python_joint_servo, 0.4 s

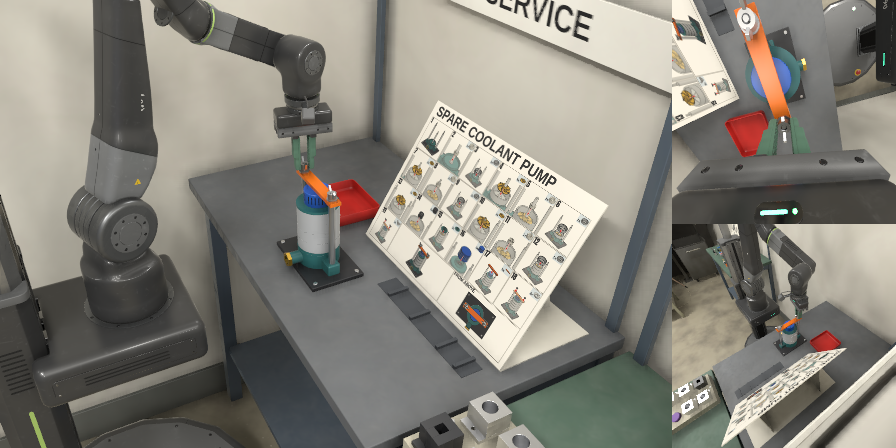R joints -19 21 97 0 62 -59, 463 67 210, 1 0 -100, -98 21 -1, 17. Torso joints 466. Base. Camera -43 -1059 873, 38 74 -55, 89 -46 0
arm.servo_j([-0.324, 0.362, 1.692, 0.002, 1.080, -1.035])
arm.gripper.move(0.017)
torso.move(0.466)
base.move(0.000, 0.000, 0.000)

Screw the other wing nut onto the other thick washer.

arm.servo_j([-0.325, 0.366, 1.694, 0.002, 1.079, -0.119])
arm.gripper.move(0.000)
